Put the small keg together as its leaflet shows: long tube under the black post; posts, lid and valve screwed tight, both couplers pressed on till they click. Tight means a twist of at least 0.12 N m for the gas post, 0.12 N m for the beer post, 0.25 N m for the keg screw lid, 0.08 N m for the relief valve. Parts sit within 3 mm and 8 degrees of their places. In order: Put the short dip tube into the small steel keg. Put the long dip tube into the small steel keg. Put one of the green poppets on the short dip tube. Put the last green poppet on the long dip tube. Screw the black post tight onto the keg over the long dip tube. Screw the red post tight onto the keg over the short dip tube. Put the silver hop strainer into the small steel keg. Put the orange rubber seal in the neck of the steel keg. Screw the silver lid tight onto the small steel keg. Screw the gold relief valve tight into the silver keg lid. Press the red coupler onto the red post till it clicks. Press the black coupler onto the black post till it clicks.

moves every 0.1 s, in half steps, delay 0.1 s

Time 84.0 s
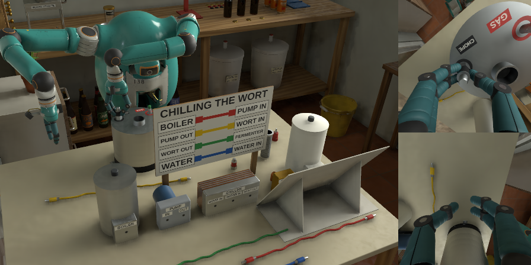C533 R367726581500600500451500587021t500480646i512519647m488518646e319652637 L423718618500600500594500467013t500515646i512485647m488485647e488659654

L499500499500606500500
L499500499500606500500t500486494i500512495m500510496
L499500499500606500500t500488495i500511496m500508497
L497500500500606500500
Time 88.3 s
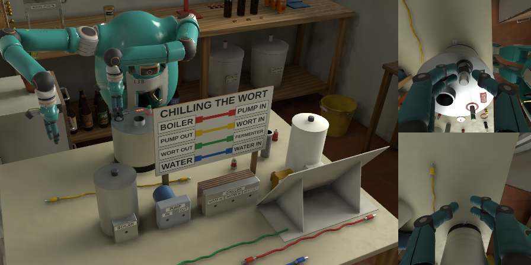C533 R367726581500600500451500587021t500480646i512519647m488518646e319652636 L422719619500600500472500596026t500522645i512479646m488479647e488664654

L497498497500394500500
L497500497500394500500
L499502499500394500500
L500502500500394500500
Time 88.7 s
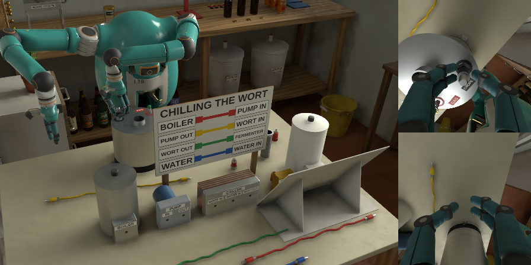C533 R367726581500600500451500587021t500480646i512519647m488518646e319652636 L421718618500600500412500547026t500522645i512479646m488479647e487663654

L501500499500392500500
L501500499500392500500
L500500497500392500500
L500500497500394500500e500504500
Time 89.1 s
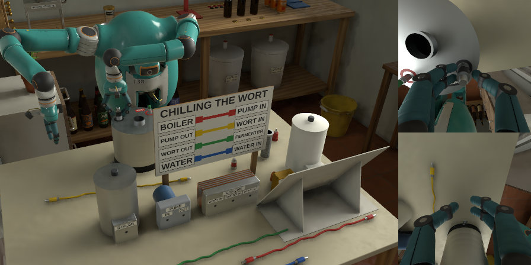C533 R367726581500600500451500587021t500480646i512519647m488518646e319652637 L422718618500600500404500470026t500522645i512479646m488479647e487662654

L501500499500394500500
L501502499500394500500
L501500499500394500500
L503498500500392500500
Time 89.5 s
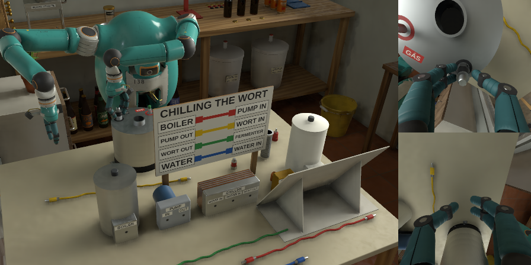C533 R367726581500600500451500587021t500480646i512519647m488518646e319652637 L422719618500600500454500411026t500522645i512479646m488479647e487662654

L503498500500392500500
L503500500500394500500
L501500501500394500500
L501500501500392500500
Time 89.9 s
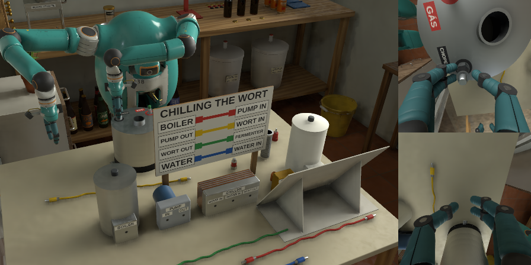C533 R367726581500600500451500587021t500480646i512519647m488518646e319652637 L422718618500600500530500405026t500522645i512479646m488479647e487661654

L501502501500392500500
L501502501500394500500t500497500i500504500m500504500
L501500501500394500500t500490500i500511500m500511500
L500500503500400500500t500497499i500503499m500503499
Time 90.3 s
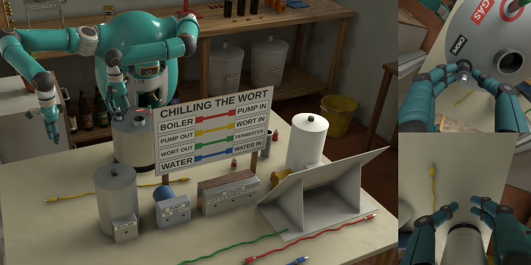C533 R367726581500600500451500587021t500480646i512519647m488518646e319652637 L423719618500600500589500455025t500521645i512479646m488479647e488660654

L500500503500438500500t500499500i500502500m500502500e501504499
Lt500497499i500502499m500503499
L500500500501500501500t500490497i500507498m500508498
L500498500500510500500t500485494i500512496m500512496
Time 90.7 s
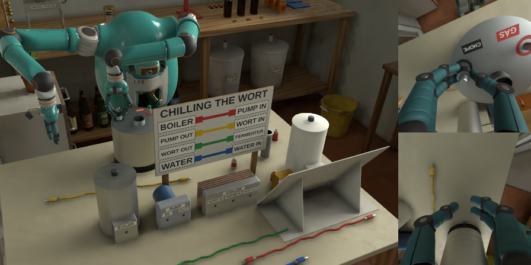C533 R367726581500600500451500587021t500480646i512519647m488518646e319652636 L423719618500600500600500501016t500517645i512484646m488484646e488660654

L500500500500546500500t500490497i500508498m500509497
L499500499500584500500
L499500499500602500500t500491496
L499500499500606500500t500490496i500508497m500510497
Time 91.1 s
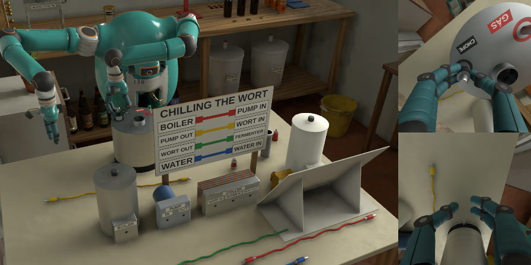C533 R367726581500600500451500587021t500480646i512519647m488518646e319652637 L423719618500600500595500468013t500515645i512485646m488485647e488660654

L499500499500606500500t500488495i500509497m500511496
L499500499500606500500t500487494i500510496m500512495
L499500499500606500500t500486494i500511496m500513495
L499500499499606499500
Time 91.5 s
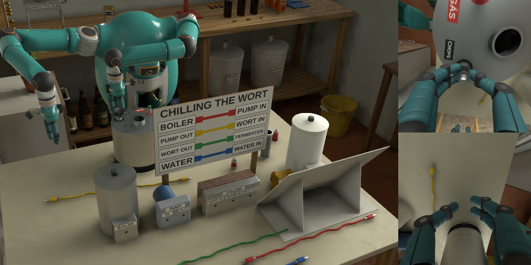C533 R367726581500600500451500587021t500480646i512519647m488518646e319652637 L422719618500600500545500411012t500515645i512486646m488485647e488661654

L499500499497604500500
L499500499499604501500
L499500499500606500500
L499500501500606500500
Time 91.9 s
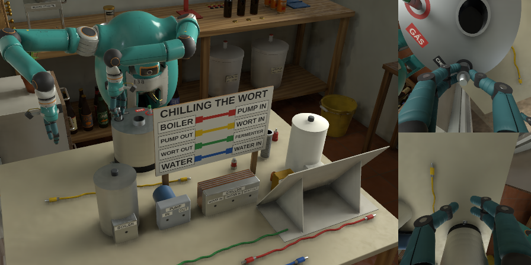C533 R367726582500600500451500587021t500480646i512519647m488518646e319652637 L422719618500600500469500405012t500515645i512485646m488485647e487662654

L499500501499606501500
L499500501499606501500
L499500501500606500500
L499500501500606500500
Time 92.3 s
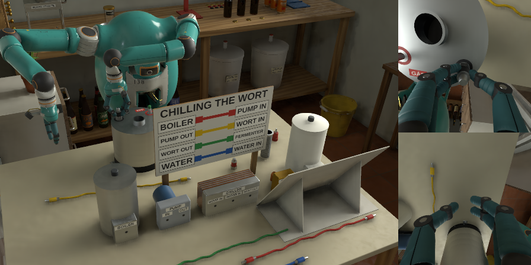C533 R367726581500600500451500587021t500480646i512519647m488518646e319652636 L422719618500600500411500454012t500515645i512486646m488485647e487662654

L500500503499606501500
L500500503499606501500
L500502503500606500500
L500502503500606500500
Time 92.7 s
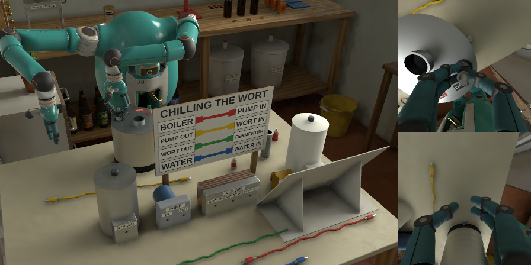C533 R367726581500600500451500587021t500480646i512519647m488518646e319652636 L422719618500600500405500530012t500515645i512486646m488485647e487663654

L500502503501606501500
L501502501501606501500
L501500501501606501500
L503500503500606500500
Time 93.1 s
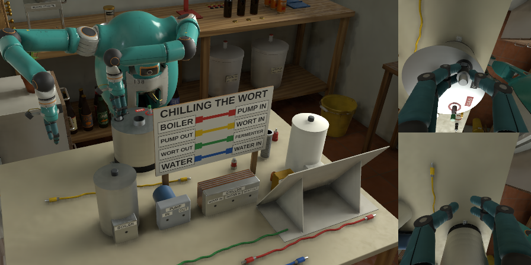C533 R367726581500600500451500587021t500480646i512519647m488518646e319652636 L422719619500600500454500589012t500515645i512486646m488485647e488663654

L501500501500606500500
L501500501501606499500
L503500500501606499500
L501500499503598500500
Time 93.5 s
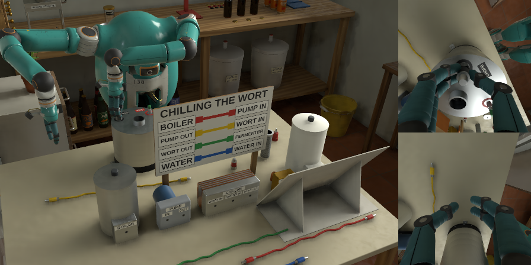C533 R367726581500600500451500587021t500480646i512519647m488518646e319652636 L422719619500600500530500595012t500514645i512485646m488485647e488663654

L501500499501562501500
L500500500500524500500
hold
hold
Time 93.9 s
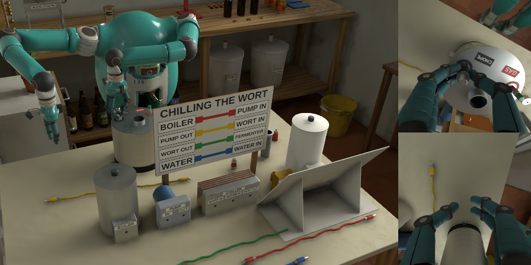C533 R367726581500600500451500587021t500480646i512519647m488518646e319652637 L422719619499600500570501571012t500514645i512485646m488485647e489664654

Lt500490496i500509497m500510496
L500500500500502500500t500497499i500503499m500503499
Lt500501500i500499500m500499500
L500500500501496499500t500502500i500498500m500498500
L499500501501460499500t500503500i500496500m500496500e497508500
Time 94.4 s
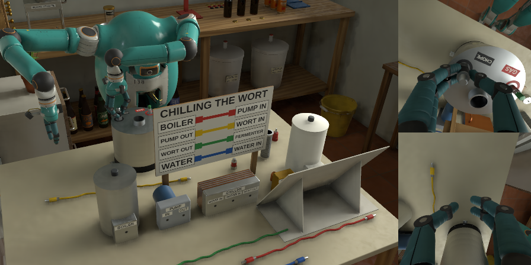C533 R367726581500600500451500587021t500480646i512519647m488518646e319652637 L422719619500600500571501570013t500516645i512485646m488485647e489664654

L499502501500418500500t500504500i500495500m500495500
L499502501500398500500t500505500m500495500
L500500500500396500500m500497500
L499498499500396500500
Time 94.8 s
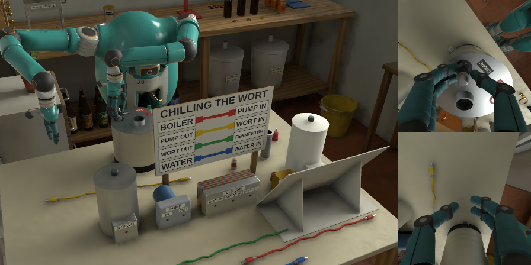C533 R367726581500600500451500587021t500480646i512519647m488518646e319652636 L422719619500600500529500596022t500520645i512480647m488480647e488665654

L499498499500396500500
L497500500500396500500
L497502500500396500500
L499502499500394500500
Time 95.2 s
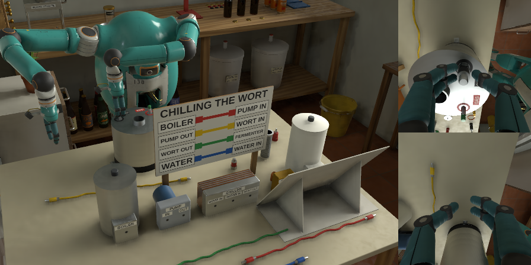C533 R367726581500600500451500587021t500480646i512519647m488518646e319652637 L422719619500600500454500589026t500522645i512479647m488479647e488664654

L499500499500394500500
L499500499500396500500
L499500499500396500500
L500502497500396500500
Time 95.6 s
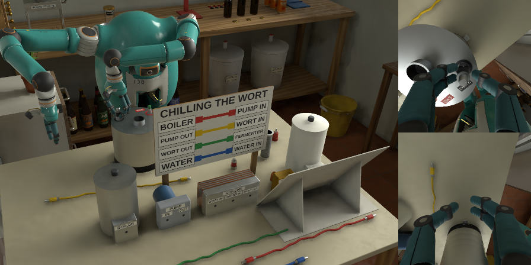C533 R367726581500600500451500587021t500480646i512519647m488518646e319652636 L421719618500600500405500531026t500522645i512479647m488479647e487663654

L500500497500396500500e499504501
L500500497500394500500
L500500497500394500500
L501502499500396500500
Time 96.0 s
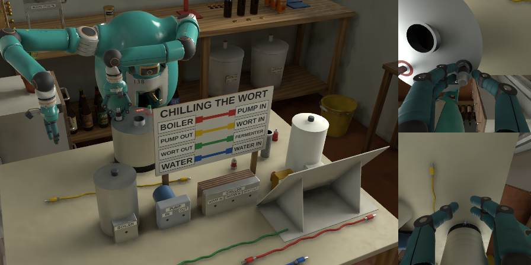C533 R367726581500600500451500587021t500480646i512519647m488518646e319652637 L421719618500600500410500456026t500522645i512479647m488479647e487663654

L501500499500396500500
L501498499500396500500
L501498499500394500500
L503500500500394500500
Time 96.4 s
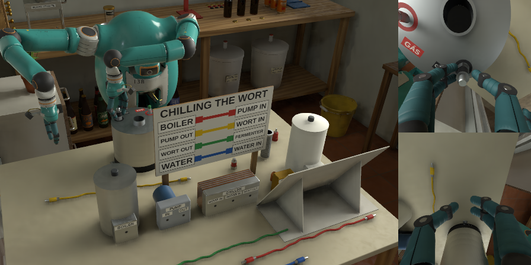C533 R367726581500600500451500587021t500480646i512519647m488518646e319652636 L422719618500600500467500406026t500522645i512479647m488479647e487662654

L503500500500396500500t500497500i500504500m500505500
L503500500500396500500t500490500i500510500m500506500
L501500501501404499500i500505500
L501500501500440500500t500496501i500501500m500506500
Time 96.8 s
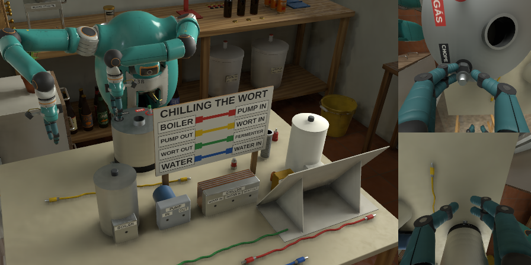C533 R367726581500600500451500587021t500480646i512519647m488518646e319652637 L422719618500600500543500410020t500519645i512482647m488482647e488661654

L500500500500478500500t500498499i500503499m500504499
L500500500500498500500t500492496i500508497m500508497
L500500500500510500500t500487493i500512495m500511495
L499500499500548500500t500489495i500509496m500508496
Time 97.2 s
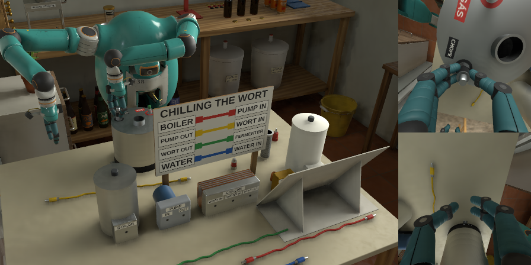C533 R367726581500600500451500587021t500480646i512519647m488518646e319652637 L422719618500600500565500424014t500515646i512485647m488485647e488660654

L497500500500586500500i500510497m500509497
L497498500500606500500t500489496e499512499
L497500500500610500500t500488495m500510496
L497500500500610500500t500486494i500512496m500511496
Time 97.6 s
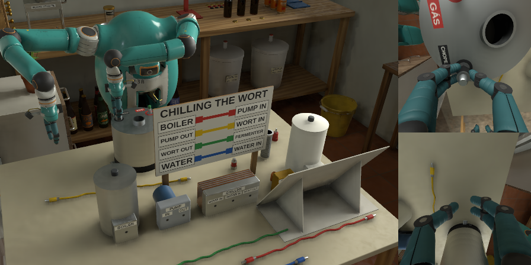C533 R367726581500600500451500587021t500480646i512519647m488518646e319652637 L422719618500600500517500402013t500515645i512485647m488485647e487662654

L499500501500610500500t500485493i500513495m500513495
L499500501499610501500
L499500501499610501500t500484493
L499500501500610500500
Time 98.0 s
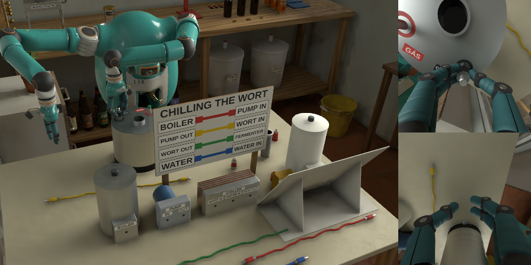C533 R367726581500600500451500587021t500480646i512519647m488518646e319652637 L422719618500600500440500420012t500515645i512486647m488485647e487663654

L497500500500608500500
L499500501499608501500
L499500501499610501500
L499500501500610500500
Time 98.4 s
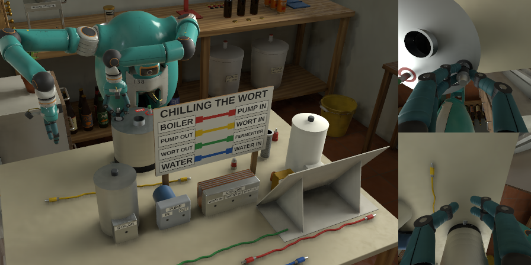C533 R367726581500600500451500587021t500480646i512519647m488518646e319652637 L421719618500600500401500487012t500515645i512486647m488485647e487663654

L500500503500602500500
L500500503501566501500
L500500500
hold
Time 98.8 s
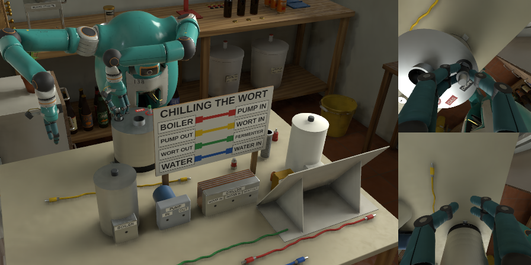C533 R367726581500600500451500587021t500480646i512519647m488518646e319652637 L422719619501600500415500552013t500515645i512485647m488485647e487663654

L499500499499502501500
hold
hold
L500500500501516501500t500482491i500517493m500514494
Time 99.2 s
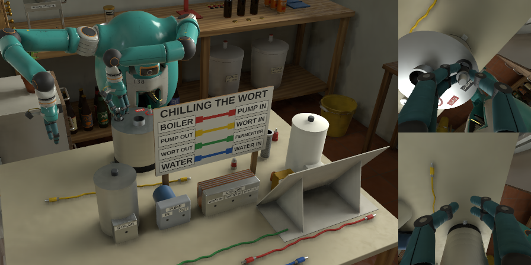C533 R367726582500600500451500587021t500480646i512519647m488518646e319652636 L422719619500600500416500554013t500515645i512485647m488485647e487663654

L500500500500532500500t500479490i500519492m500517493
L500500500499538501500t500478489i500520491
L499500499499538501500i500521491
L497500497501540501500
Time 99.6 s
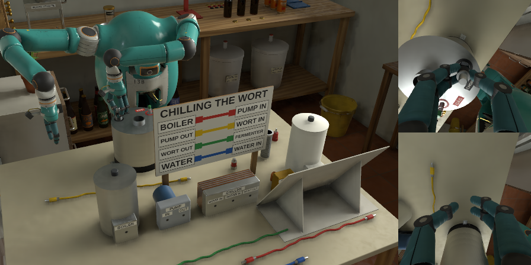C533 R367726581500600500451500587021t500480646i512519647m488518646e319652636 L422719619501600500426501568011t500514645i512484647m488487646e488663654

L497502497501540501500
L496502496501540501500
L499500499500498500500
Lm500512494
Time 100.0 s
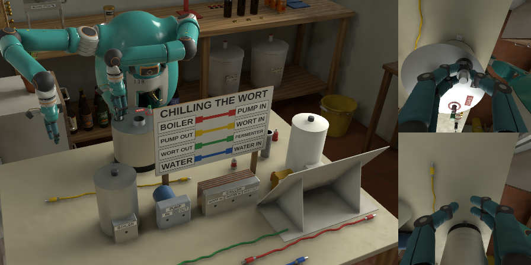C533 R368726582500600500451500587021t500480646i512519647m488518646e319652636 L422719619501600500448500585011t500514645i512484647m488489646e488663654

hold
hold
hold
L499500499501514501500
L500500497501528501500
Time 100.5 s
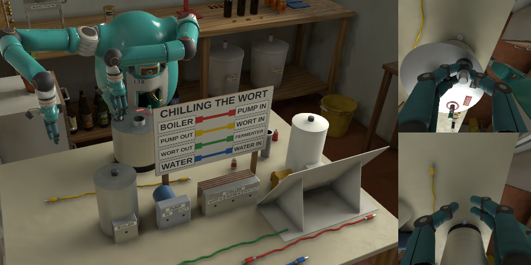C533 R367726582500600500451500587021t500480646i512519647m488518646e319652636 L422719619501600500441501581011t500514645i512484647m488488646e488663654

L500500497501522501500
hold
L499500499500502500500
hold
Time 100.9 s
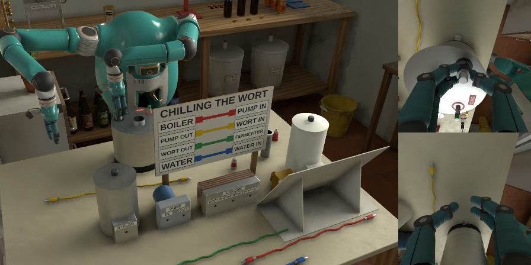C533 R367726582500600500451500587021t500480646i512519647m488518646e319652637 L423719619501600500452500588011t500514645i512483647m488489646e488663654

Li500523490m500511495
hold
Lt500483492i500518493m500509496
Lt500494498i500506498m500503499
Lt500501500i500499500m500499500
Lt500502500i500498500m500498500
Lt500503500i500497500m500496500
Lt500504500i500496500m500495500
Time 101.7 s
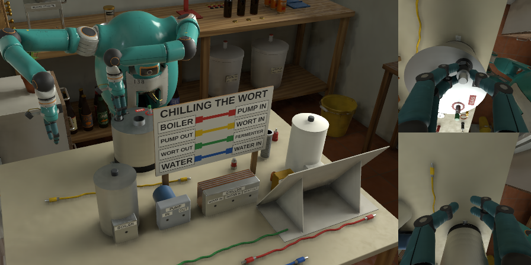C533 R367726581500600500451500587021t500480646i512519647m488518646e319652637 L422719619501600500452501588015t500517645i512482647m488488646e488663654

Lt500509500i500493500m500488500
Lt500507500i500495499m500490500
Lm500493500
hold
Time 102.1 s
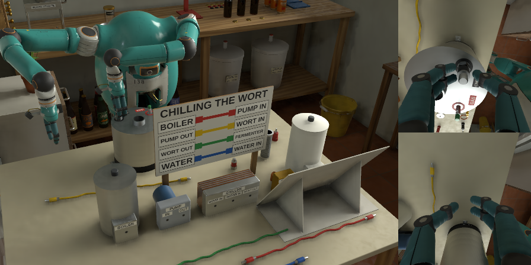C533 R367726581500600500451500587021t500480646i512519647m488518646e319652636 L422719619501600500453500588030t500524645i512476647m488477646e488663654

hold
hold
L499470499500488500500i500501500
L501440499500476500500t500505500i500496500m500495500
L511430498500470500500
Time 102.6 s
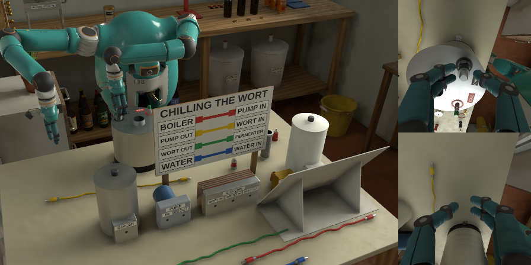C533 R367726581500600500451500587021t500480646i512519647m488518646e319652636 L422715619501600500448501585032t500525645i512476646m488476646e488662654

L523440498500466500500
L526460498500462500500t500502500
L526480495500460500500
L528492495500462500500
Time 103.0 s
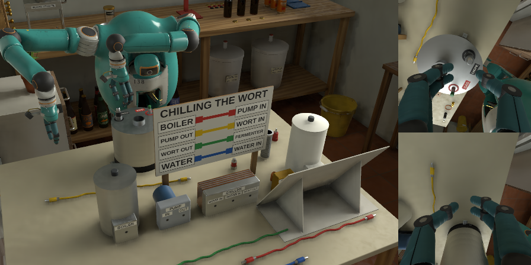C533 R367726581500600500451500587021t500480646i512519647m488518646e319652637 L427704618501600500427501568041t500530645i512472646m488471646e490655655

L531498495500462500500
L537504496500462500500
L541506494500462500500
L544504494500460500500
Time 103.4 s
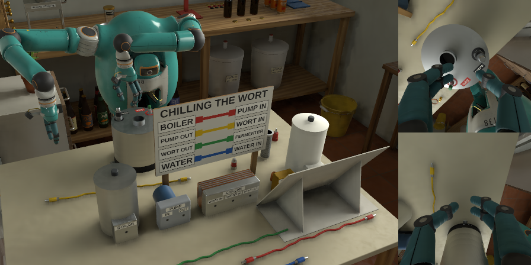C533 R367726581500600500451500587021t500480646i512519647m488518646e319652637 L434704618501600500411501545041t500530645i512472646m488471646e496654655

L543504493500462500500
L538506494500462500500
L534508498500462500500
L534510501500462500500
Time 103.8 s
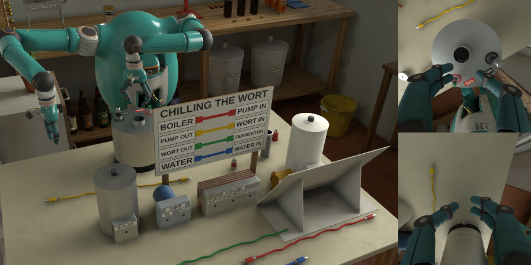C533 R367726581500600500451500587021t500480646i512519647m488518646e319652637 L443705617500600500402500517041t500530645i512472646m488471646e504655656

L535510500500462500500
L535512497501462499500
L537512496503462500500
L537512496500462500500
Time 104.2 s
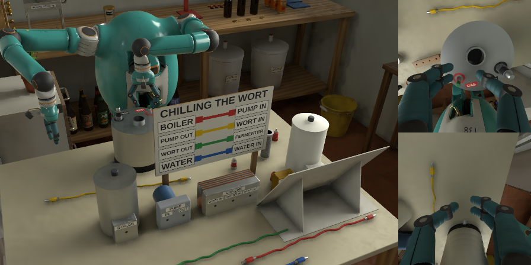C533 R367726581500600500451500587021t500480646i512519647m488518646e319652637 L450707616501600500401501489041t500530645i512472646m488471646e511656658

L537512496500460500500
L536512494500462500500
L537512493500462500500
L536510494500462500500
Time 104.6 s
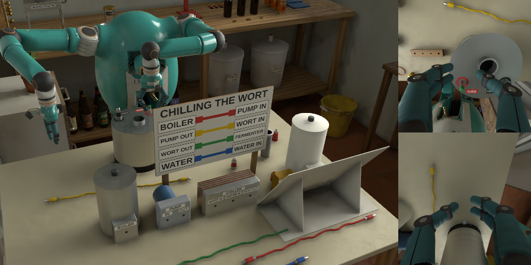C533 R367726581500600500451500587021t500480646i512519647m488518646e319652637 L458710615500600501408500461041t500530645i512472646m488471646e517657660

L534510496500462500500
L538514497500462500500
L541516497500462500500
L538516497500462500500
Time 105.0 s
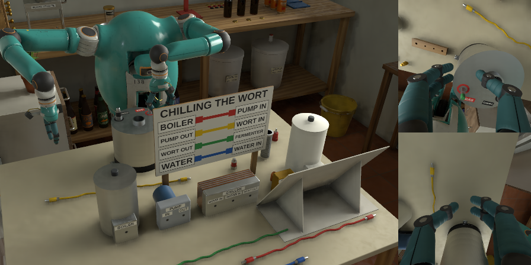C533 R367726581500600500451500587021t500480646i512519647m488518646e319652637 L467713615500600500423500436041t500530645i512472646m488471646e523658662

L535514497500462500500
L541518494500462500500
L546522493500462500500
L537518496500462500500
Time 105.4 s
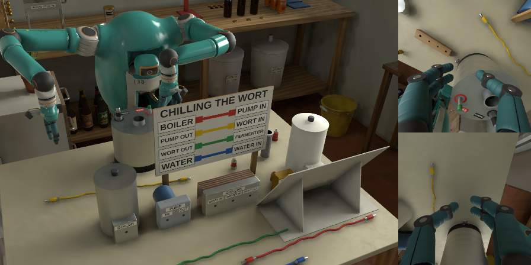C533 R367726581500600500451500587021t500480646i512519647m488518646e319652637 L475716614500600500444500417041t500530645i512472646m488471646e528660665

L526514498500462500500
L524514497500462500500
L528518495501462499500
L531520495501460499500
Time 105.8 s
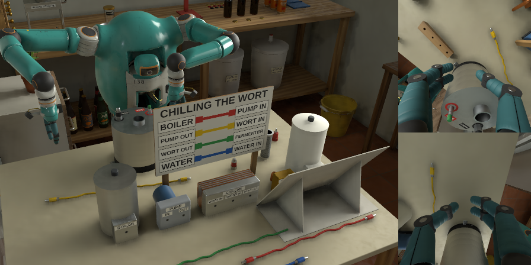C533 R367726581500600500451500587021t500480646i512519647m488518646e319652637 L481720613499600500470500405041t500530645i512472646m488471646e533662667

L531520495499460499500
L533518497499462499500
L533518497500462500500
L534520496500462500500
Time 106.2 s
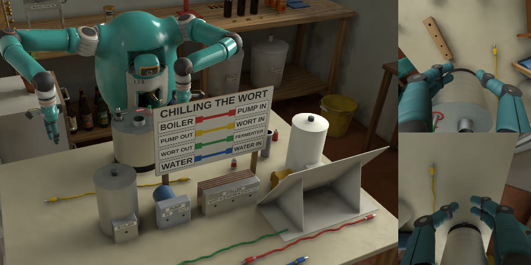C533 R367726581500600500451500587021t500480646i512519647m488518646e319652637 L488724613500600500499500400041t500530645i512472646m488471646e536663669

L534520493500462500500
L534518493500462500500
L534518496500462500500
L533518497500462500500
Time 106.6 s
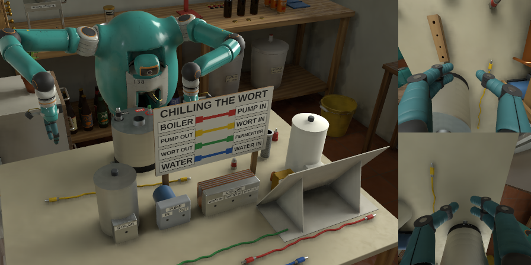C533 R367726581500600500451500587021t500480646i512519647m488518646e319652637 L496728611500600500528500404041t500530645i512472646m488471646e539665672

L533520497500462500500
L531520495500462500500
L531520495500462500500
L533520497499462499500
